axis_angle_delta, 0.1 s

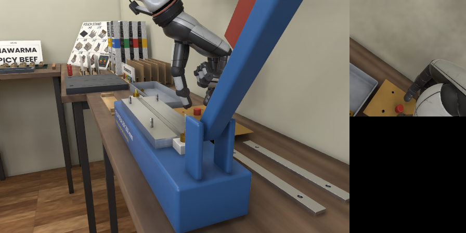R 693 25 54, 0 0 -100, 100 -2 0, 15, tips 22 41 177, 22 92 178, 9 62 105, -14 57 94, -30 56 85. Base. Camera 411 -507 205, 37 88 -31, 92 -39 0

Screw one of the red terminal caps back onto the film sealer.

position: -0.1 0.1 -0.4; rotation: -0.25 -0.97 0.00 0.9; gripper: 1.5; thumb: 0.0 0.0 0.0; index: 0.0 0.0 0.0; middle: 0.0 0.0 0.1; ring: 0.0 0.0 0.1; little: 0.1 0.0 0.0
base: 0.0 0.0 0.0
